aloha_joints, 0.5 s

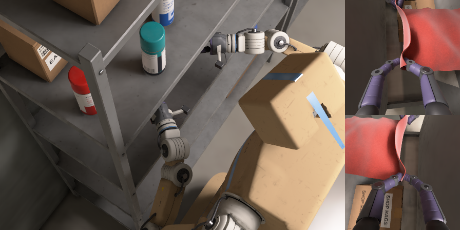R joints -3 32 -5 125 -26 -16 41, 464 -193 1208, 82 56 -7, 6 4 100, 0, tips 0 -7 147, 0 5 146. L joints 32 19 -71 114 28 -37 24, 466 -26 1207, 81 -59 -7, -6 4 -100, 0, tips 0 6 147, 0 -10 148. Torso joints 689. Camera 8 523 2578, 23 -34 -91, -83 -56 0
[0.554, 0.337, -1.239, 1.985, 0.495, -0.640, 0.420, 0.00, 0.000, 0.006, 0.147, 0.000, -0.010, 0.148, -0.045, 0.565, -0.079, 2.189, -0.456, -0.277, 0.723, 0.00, 0.000, -0.007, 0.147, 0.000, 0.005, 0.146, 0.689]

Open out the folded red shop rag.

[0.554, 0.338, -1.239, 1.985, 0.495, -0.640, 0.420, 0.00, 0.000, -0.023, 0.129, 0.000, 0.031, 0.120, -0.045, 0.566, -0.079, 2.189, -0.457, -0.277, 0.724, 0.00, 0.000, 0.023, 0.129, 0.000, -0.032, 0.120, 0.689]
